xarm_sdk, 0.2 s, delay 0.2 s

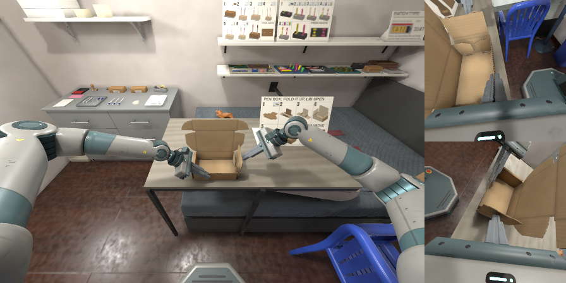R 584 -156 115, 13 57 -81, 92 22 31, 0. L 530 24 43, 1 -71 -71, -100 0 -2, 2. Base. Head 0 43. Camera 138 -1 639, 73 0 -68, 0 -100 0
right.set_servo_cartesian([584.1, -156.0, 114.8, 159.0, -30.0, 114.6])
right.set_gripper_position(0)
left.set_servo_cartesian([529.8, 24.2, 42.5, -178.6, -45.1, -91.0])
left.set_gripper_position(13)
base.move(0.0, 0.0, 0.0)
head.move(0.1, 42.9)

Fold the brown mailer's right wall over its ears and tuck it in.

right.set_servo_cartesian([584.3, -113.2, 122.3, 159.9, -11.4, 122.4])
left.set_servo_cartesian([530.1, 24.9, 40.0, -179.4, -44.9, -90.5])
left.set_gripper_position(0)
head.move(0.0, 43.0)
